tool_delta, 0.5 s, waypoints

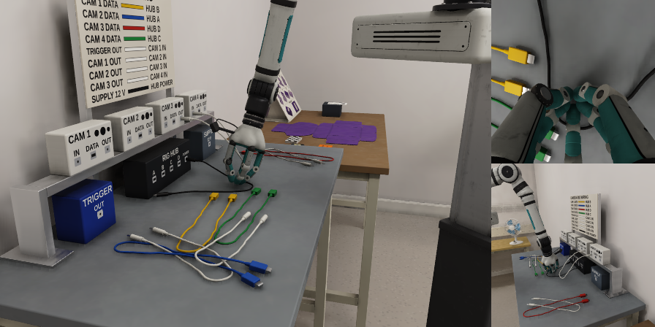R -26 375 1108, -29 93 -22, 75 37 55, 9, tips 0 -12 147, 12 -4 147, 7 10 147, -7 10 147, -11 -3 147. Base. Camera 401, 0 29 96, 100 0 0

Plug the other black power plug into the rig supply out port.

R501503509500501500498t500501500i499501499m500499499r501498499l501500500 B500500500
